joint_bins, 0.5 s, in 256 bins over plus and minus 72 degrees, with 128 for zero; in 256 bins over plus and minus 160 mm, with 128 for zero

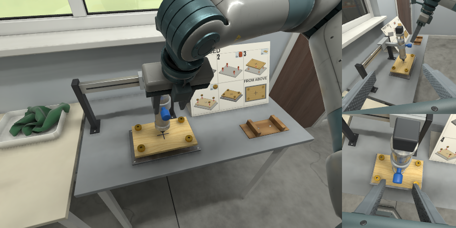R joints 109 31 -81 138 -90 97 106, 468 -96 269, 42 2 -91, 2 -100 -1, 62. L joints 23 66 30 130 -55 83 -10, 402 311 391, 37 -82 -44, -91 -41 0, 110. Torso joints 604. Base. Head -14 44. Camera 134 -18 573, 70 -17 -70, -24 -97 0

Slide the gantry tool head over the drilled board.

129 128 129 128 130 129 128 123 128 128 128 128 128 128 128 219 128 128 128 128 128 128
